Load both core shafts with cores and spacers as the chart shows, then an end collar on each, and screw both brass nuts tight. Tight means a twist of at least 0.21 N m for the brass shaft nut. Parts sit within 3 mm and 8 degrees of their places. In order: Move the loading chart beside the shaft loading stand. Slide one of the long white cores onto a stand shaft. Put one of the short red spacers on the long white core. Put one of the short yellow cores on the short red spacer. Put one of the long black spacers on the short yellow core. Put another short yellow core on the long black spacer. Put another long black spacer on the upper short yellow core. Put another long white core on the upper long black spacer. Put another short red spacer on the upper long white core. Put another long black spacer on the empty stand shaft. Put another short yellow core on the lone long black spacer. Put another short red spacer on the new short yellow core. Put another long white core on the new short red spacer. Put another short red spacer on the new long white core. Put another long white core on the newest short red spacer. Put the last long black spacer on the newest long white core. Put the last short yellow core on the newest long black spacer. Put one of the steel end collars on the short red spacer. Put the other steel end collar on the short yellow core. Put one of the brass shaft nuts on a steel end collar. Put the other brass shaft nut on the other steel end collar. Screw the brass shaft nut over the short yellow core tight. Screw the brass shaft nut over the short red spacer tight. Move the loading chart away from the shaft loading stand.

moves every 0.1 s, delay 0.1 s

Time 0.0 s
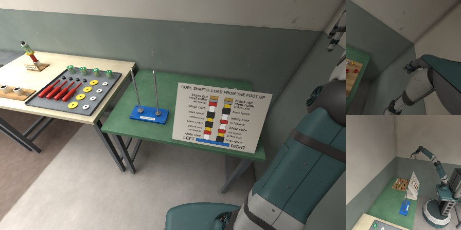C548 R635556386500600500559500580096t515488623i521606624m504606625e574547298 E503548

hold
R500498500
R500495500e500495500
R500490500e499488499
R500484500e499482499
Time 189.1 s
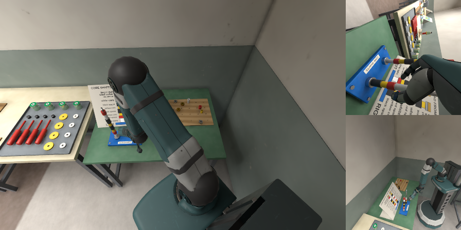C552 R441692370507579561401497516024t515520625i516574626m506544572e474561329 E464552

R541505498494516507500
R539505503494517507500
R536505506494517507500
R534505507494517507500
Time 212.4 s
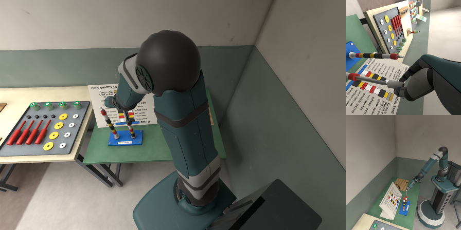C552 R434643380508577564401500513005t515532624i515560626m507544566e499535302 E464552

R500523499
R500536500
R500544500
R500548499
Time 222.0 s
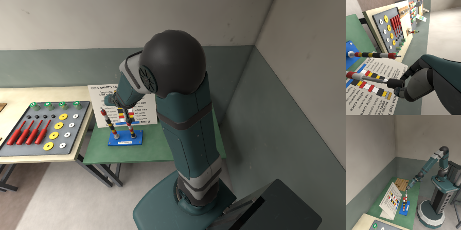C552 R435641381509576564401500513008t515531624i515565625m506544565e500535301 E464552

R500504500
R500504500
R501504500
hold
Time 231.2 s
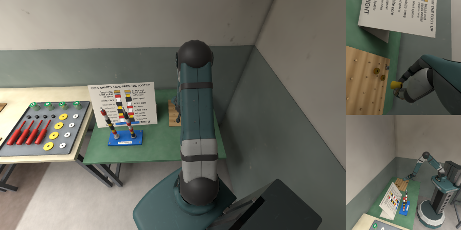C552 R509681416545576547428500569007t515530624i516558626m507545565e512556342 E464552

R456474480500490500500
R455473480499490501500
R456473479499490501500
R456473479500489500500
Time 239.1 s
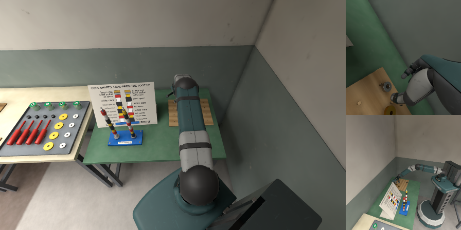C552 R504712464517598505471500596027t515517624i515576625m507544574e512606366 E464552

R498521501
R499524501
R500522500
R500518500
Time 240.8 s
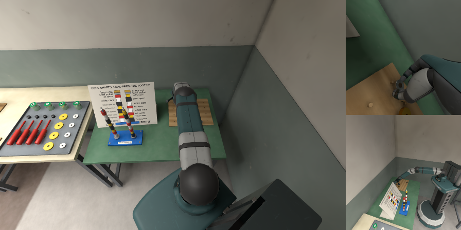C552 R504724464517598505471500596014t515526625i515566626m507544574e512617366 E464552

Rt500507498i501492498m500500498
Rt501512497i502487496m500500497
Rm500500497
Rt501513497i502488497m500500497
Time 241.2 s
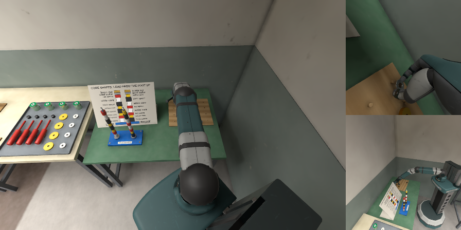C552 R504725464517598505471500596012t516527624i515564625m507544571e512617366 E464552

Rm500500497
Rt500509498i501492498m500500497
Rt500505499i500495499m500500497
Rm500500497
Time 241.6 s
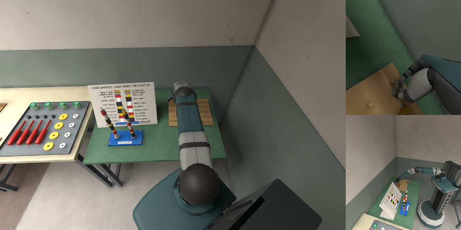C552 R504725464517598505471500596013t516527624i516565625m507544567e512617366 E464552

R500494500m500500497
R500485499
R498474497500499500500
R495466492
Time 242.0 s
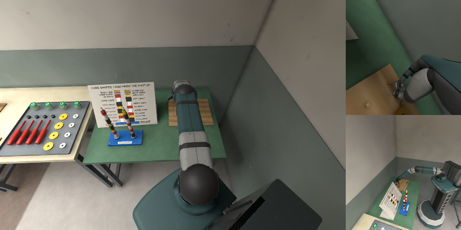C552 R503719463517598505470500596013t516527624i515565626m507544565e512611366 E464552

R492463487499498500500t500506499i501493498
R490463484499498500500t500507498i501492498
R488464482499498500500t500509498i501491498m500501499
R487466480500498500500t500510497i501490497
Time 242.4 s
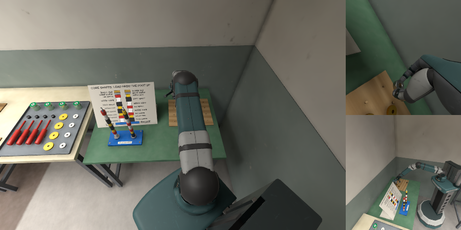C552 R500703457517598506468500595013t516527624i515565625m507544564e510592363 E464552

R485467479500497500500t500511497i502489497
R484468478499497500500t500512497i502487496m500500499
R482469478499497500500
R481470477499496500500t501512497
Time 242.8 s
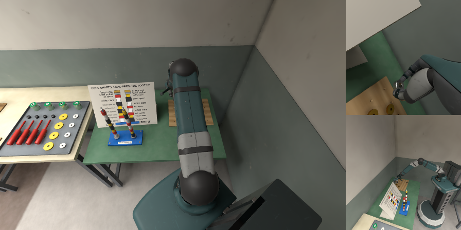C552 R493690448516598507464499593012t515527624i515564625m507545563e507576356 E464552

R481470477499496500500
R480471478499496500500
R479472478499496500500
R478473477499496500500
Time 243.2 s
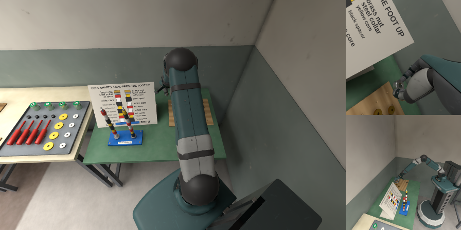C552 R485678439516598508458500591012t516527624i515564625m507545563e505564348 E464552

R477474476499495500500
R476475477500495500500
R475475477500495500500
R475475476499495500500
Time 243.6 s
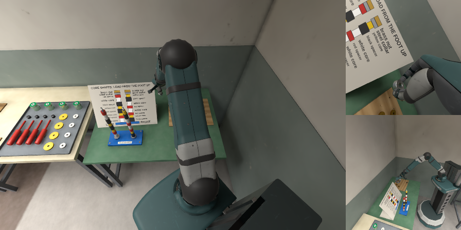C552 R476667429515598509452499588012t516527624i515564625m507545563e502554338 E464552

R474476476499494500500
R473477477500494500500
R472479477500494500500
R472480476499494500500
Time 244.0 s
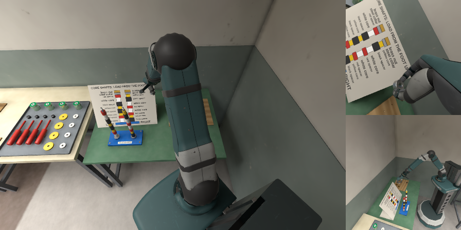C552 R465657419515598510444500583012t516527624i515564625m507545563e500547329 E464552

R471481476499493500500
R469482477499493500500
R468483477500493500500
R468484476500493500500
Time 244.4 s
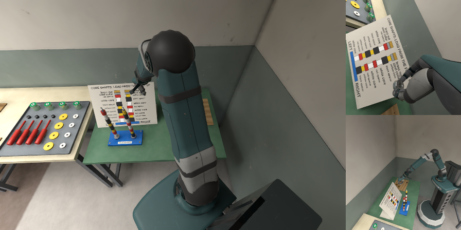C552 R453649409514598511436500577012t516527624i515564625m507545563e498543321 E464552

R468486477500492500500
R467487478500492500500
R466488478499492500500
R464489478499492500500
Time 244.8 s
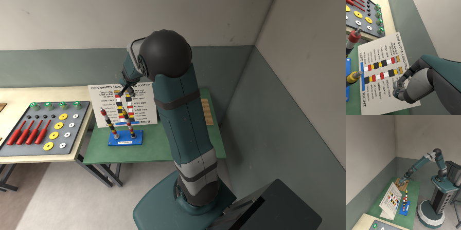C552 R440644400513598513428500569012t516527624i515564625m507545563e496541315 E464552

R464491478500492500500
R464493478500492501500
R463495478500492501500
R463498479500492500500
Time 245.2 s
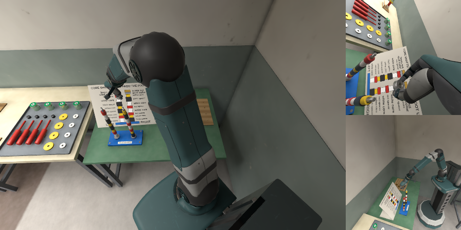C552 R425641391511598514420500560012t516527624i515564625m507545563e492540312 E464552

R463501479499492500500
R464504479499493500500
R470506481500494501500t499512497
R477510483500495501500
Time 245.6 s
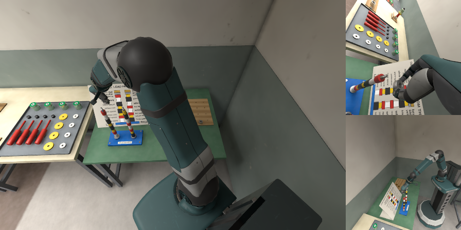C552 R411642383510598515414501552012t516527624i515564625m507545563e487542312 E464552

R486508488500497500500
R493504494500498500500
hold
hold
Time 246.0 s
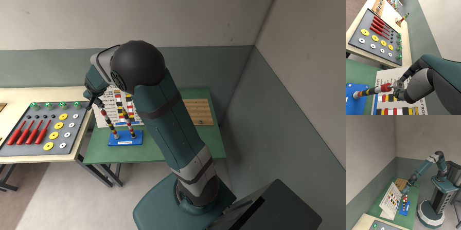C552 R407645380509598515413500549012t515527624i515564625m507545563e484543312 E464552

hold
R500500500
R499502500
R499504500
R499504500
R499504500
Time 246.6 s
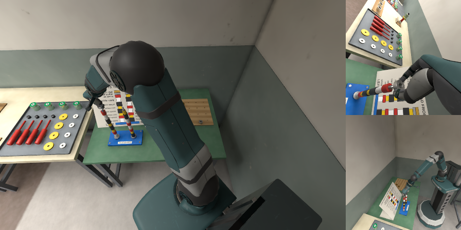C552 R407646380509598515413500549012t515527624i515564625m507545563e484544312 E464552

R499504500
R500504500
R500504500
hold
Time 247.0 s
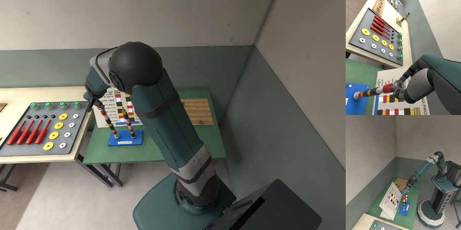C552 R407647380509598515413500549012t515527624i515564625m507545563e483544313 E464552

R500501500t501512497
hold
hold
R501505500
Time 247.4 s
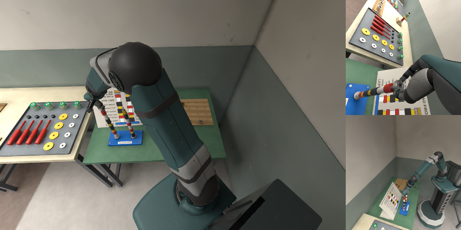C552 R407648380509598515413500549012t515527624i515564625m507545563e483545313 E464552

R501510500
R500512500
R500511499
R501507499
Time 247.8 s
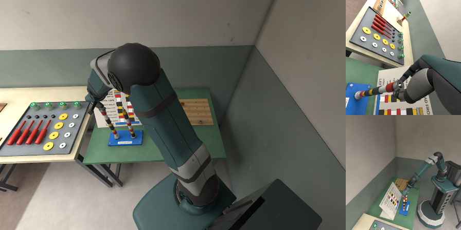C552 R407652380509598515413500549012t515527624i515564625m507545563e481546314 E464552

hold
hold
hold
Rt501506499i501494499
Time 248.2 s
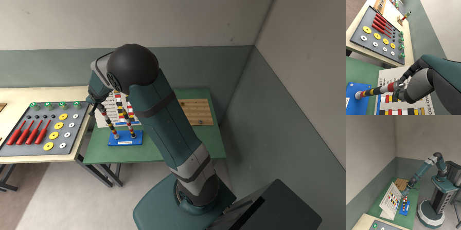C552 R407653380509598515413500549012t515528624i515564625m507545563e481546314 E464552

R501501500t500499500i500499500
R501501501t500498500i500502500
R502500503500501500500t500496500i500504500
R507500510500502500500t500491500i500510500m500499503
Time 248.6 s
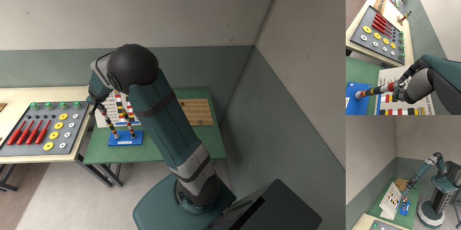C552 R407653380509598515413500549016t514525624i515567625m507545563e481546315 E464552

R513500520500505500500t500492500m500499507
R523502530500508501500m500498507
R532504536499511501500m499500506
R541507534499512501500m499500505
